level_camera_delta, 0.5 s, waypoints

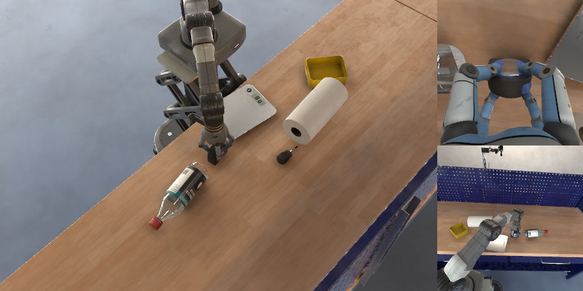R -75 1351 878, 1 100 0, 98 -1 18, 43, tips 0 -26 122, 25 0 122, 0 31 122, -29 0 123. Camera 1411, -4 84 55, 100 5 0

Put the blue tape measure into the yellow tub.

R500458502500500500485t500521490i474501485m498467484r532501484
